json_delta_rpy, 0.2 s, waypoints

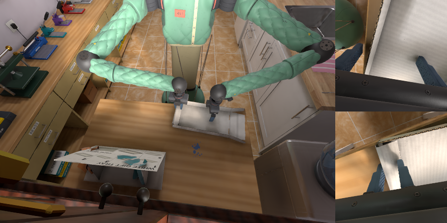R 594 -15 34, 0 0 -100, 12 99 0, 26. L 604 193 17, -5 0 -100, 100 0 -5, 109. Base. Camera 1145 20 868, -52 -10 -85, -11 99 -5

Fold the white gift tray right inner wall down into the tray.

{"right": {"position": {"x": 1.0, "y": 0.6, "z": -7.2}, "rotation": {"roll": -0.1, "pitch": 0.1, "yaw": 0.0}}, "left": {"position": {"x": -1.9, "y": 1.5, "z": -12.2}, "rotation": {"roll": 0.3, "pitch": 3.0, "yaw": 0.1}, "grip": 1.00}, "base": {"forward": 0.0, "left": 0.1, "turn_left": 0.0}}
